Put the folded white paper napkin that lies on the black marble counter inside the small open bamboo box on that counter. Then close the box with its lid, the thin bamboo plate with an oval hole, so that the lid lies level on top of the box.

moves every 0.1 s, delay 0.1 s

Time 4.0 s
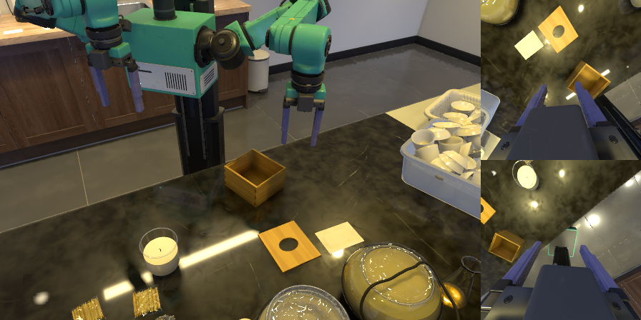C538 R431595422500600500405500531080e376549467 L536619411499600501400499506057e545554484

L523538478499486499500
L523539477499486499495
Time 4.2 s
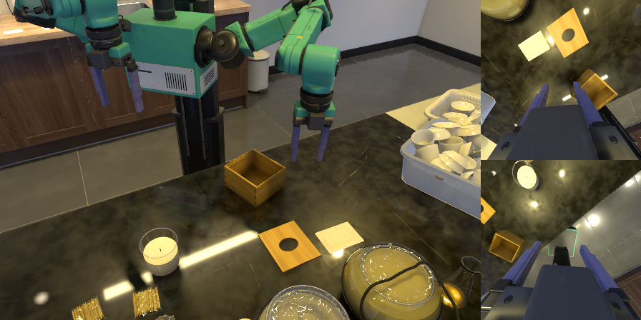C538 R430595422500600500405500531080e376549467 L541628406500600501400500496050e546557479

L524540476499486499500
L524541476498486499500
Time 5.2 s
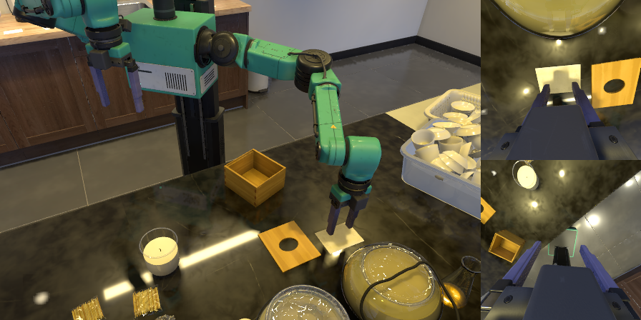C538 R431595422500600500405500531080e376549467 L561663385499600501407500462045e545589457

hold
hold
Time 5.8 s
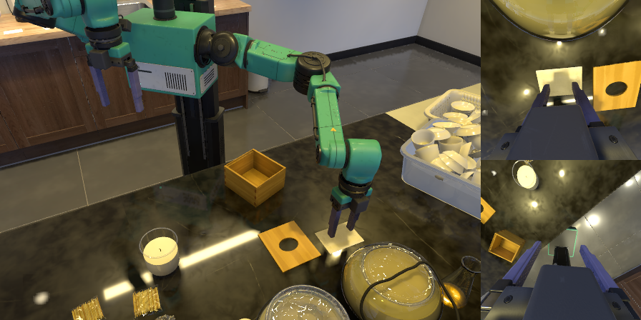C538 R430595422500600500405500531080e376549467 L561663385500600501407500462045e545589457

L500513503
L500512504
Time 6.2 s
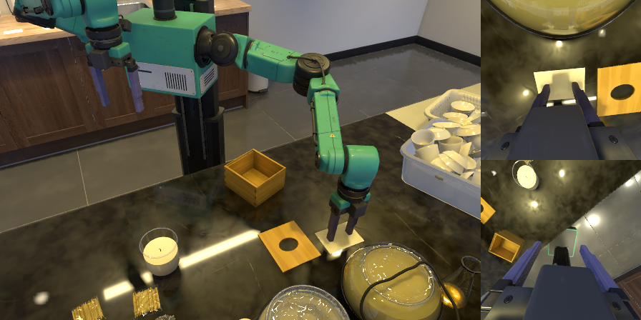C538 R430595422500600500405500531080e376549467 L561668386500600499407500462041e545590458

L499502502500500500489
hold
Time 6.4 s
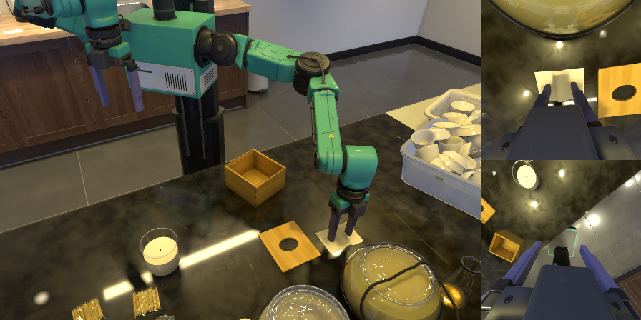C538 R430594422500600500405500531080e376549467 L561668386501600499407500462031e545590458

R500500500 L500503501500500500490
L500503501500499500500
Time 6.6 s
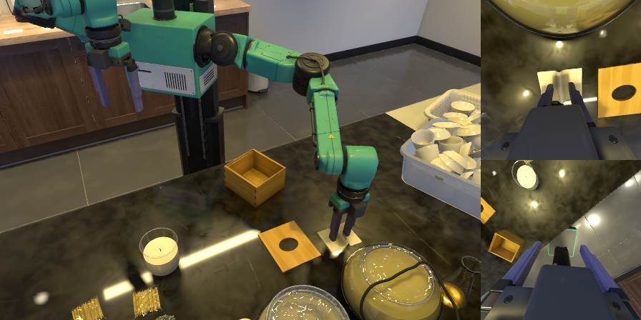C538 R430595422500600500405500531080e376549467 L561668386501600499407500462021e545590458

L499503502500499500490
hold
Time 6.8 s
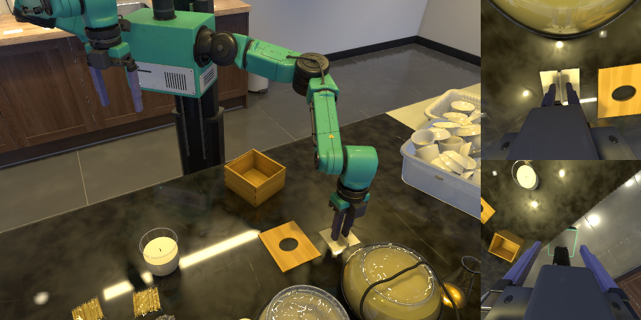C538 R430595422500600500405500531080e376549467 L561668386501600499408500461011e545590458

L499503502501500500495
L499503502501499500495
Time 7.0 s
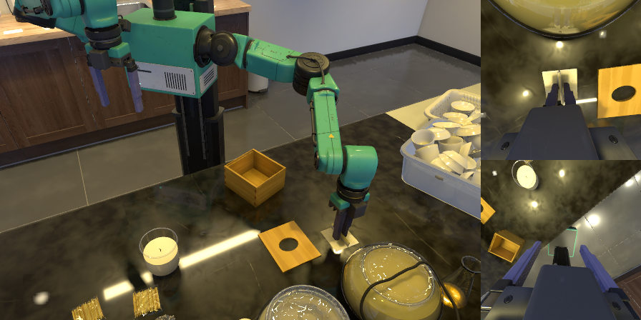C538 R430595422500600500405500531080e376549467 L561668386501600499408500461003e545591458

hold
hold
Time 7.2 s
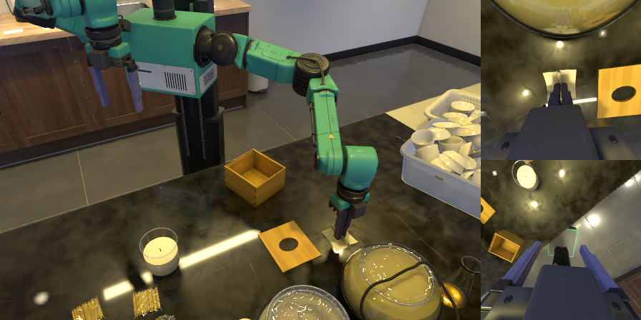C538 R430595422500600500405500531080e376549467 L561668386501600499408500460003e545591457

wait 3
R500499501
R500496501e501496500 L499500502e499499499
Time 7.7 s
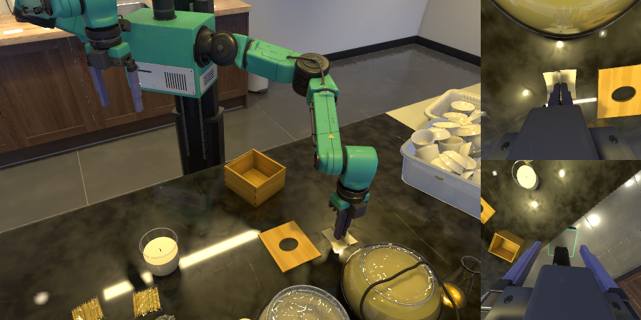C538 R430595422500600500405500531080e376549467 L561668386501600499408500460003e545591457

R500490501e501490500 L499493502e499493499
R500483501e500484499 L499485501e499486499
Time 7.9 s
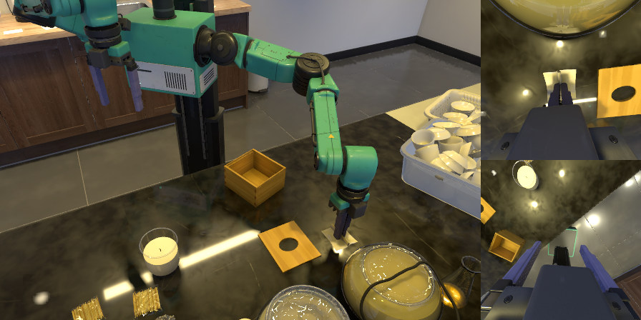C538 R430593421500600500405500531080e376547467 L561668386501600500408500460003e545589457

R499477502e501479499 L500477502e500480500
R498473503e502477500 L499471503e500477500
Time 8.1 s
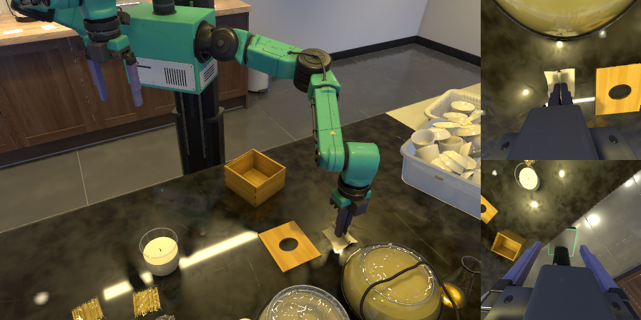C538 R431588421500600500405500531080e376543467 L561663386501600500408500460003e545585458

R498474502e502478500 L499472502e500478500
R500475502e503479499 L499474501e499480499
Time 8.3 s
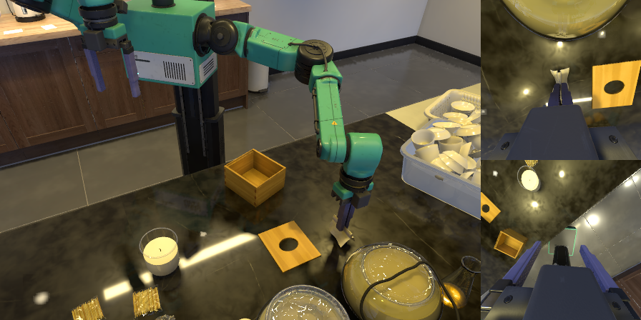C538 R430582422500600500405500531080e376538468 L561657386501600500408501460003e545579458

R500479501e502480499 L499479501e499482499
R500480501e501480499 L499479501e499482499
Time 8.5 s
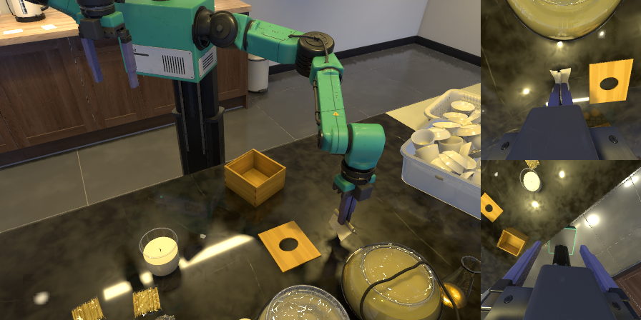C538 R431578422500600500405500531080e376533468 L561653386501600500408501460003e545575458

R499479501e501480499 L499479502e499481499
R499478502e501480499 L499477502e499480499
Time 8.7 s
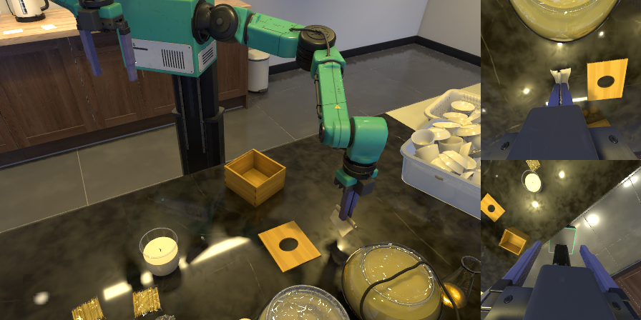C538 R431573421500600500405500531080e376529468 L561648386501600500408501460003e545570458

R499479502e501480499 L499477502e499481499
R499479502e501479499 L499478502e499482499
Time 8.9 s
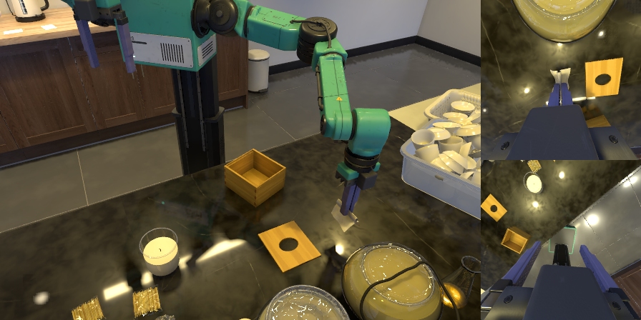C538 R431569422500600500405500531080e376525467 L561644386501600500408500460003e545566458

R499478501e501478499 L499477502e499481499
R499477501e501478499 L499477502e499479499
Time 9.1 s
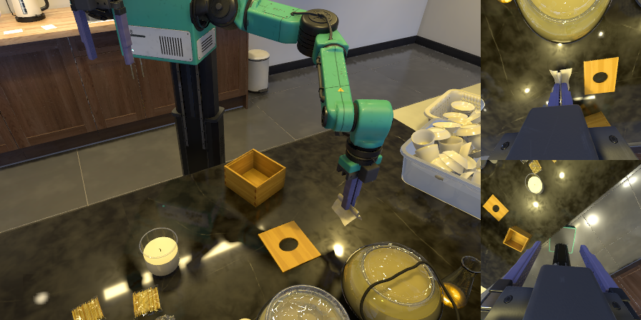C538 R430564421500600500405500531080e376520467 L561639386501600500408501460003e545561458

R499476502e501478499 L499476502e499479499
R499479502e501478499 L499478502e499481499
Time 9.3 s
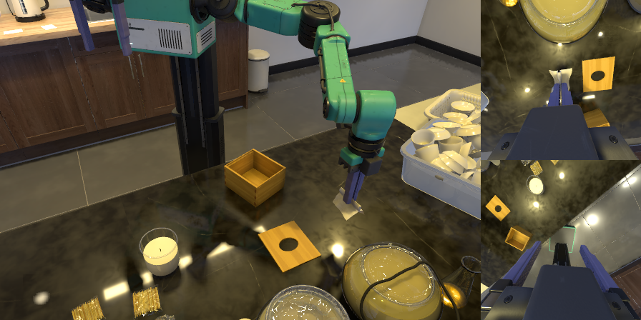C538 R431559421500600500405500531080e376515467 L561634386501600500408500460003e545556458

R499484502e500480499 L499483502e498483498
R499490502e500487499 L499489502
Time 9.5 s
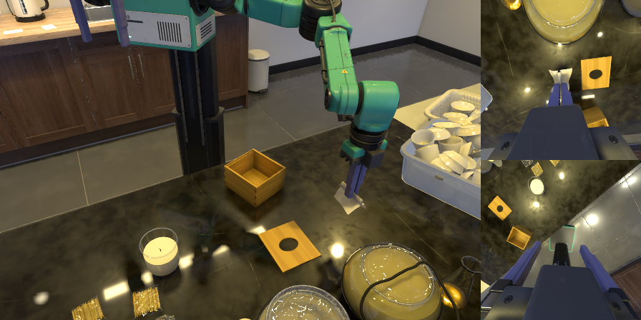C538 R430556421500600500405500532080e376510467 L561631386501600500408501460003e545552458

L499495501
hold
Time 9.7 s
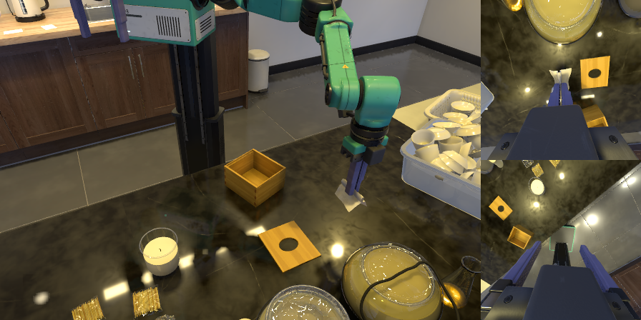C538 R430555422500600500405500532080e376509467 L561630386501600500408500460003e545551457

hold
hold
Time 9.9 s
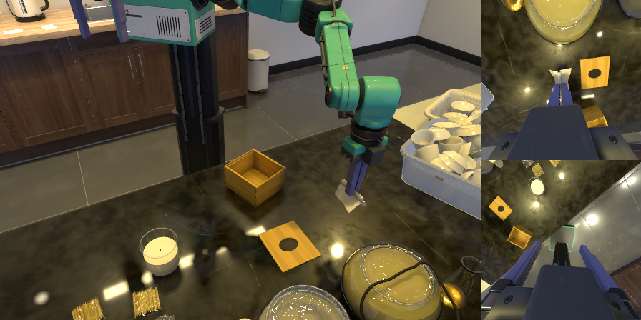C538 R430555421500600500405500532080e376509467 L561630386501600500408500460003e545551457

hold
hold
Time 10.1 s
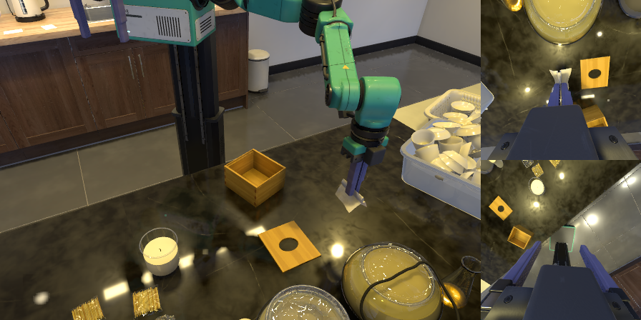C538 R431555421500600500405500531080e376509467 L561630386501600500408500460003e545551457

hold
hold
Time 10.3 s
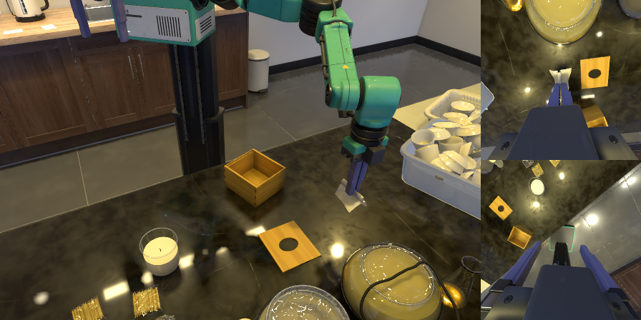C538 R430555421500600500405500531080e376509467 L561630386501600500408501460003e545551457

hold
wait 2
L491499509500498501500
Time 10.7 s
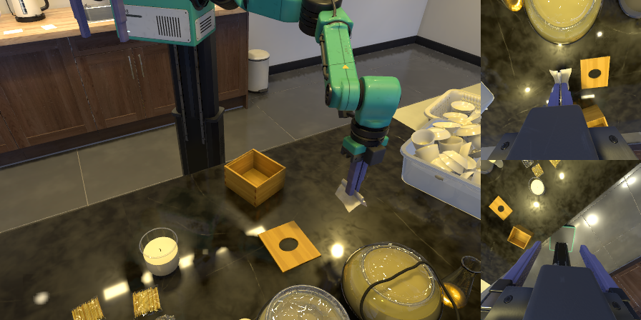C538 R430555421500600500405500531080e376509467 L561630386501600500408500460003e545551457

L482500518501497501500
L474502526501496502500
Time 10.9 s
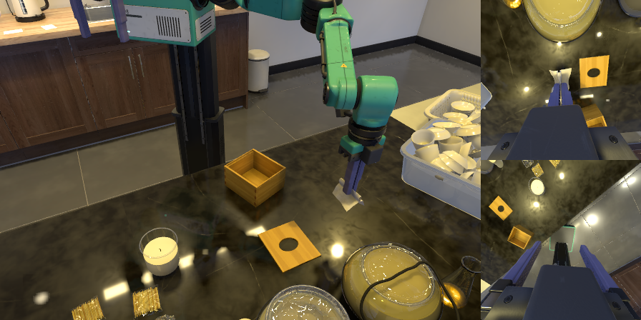C538 R431555421500600500405500531080e376509467 L558630389500600500409500458003e547546460

L469503531502494502500
L464504534503493503500
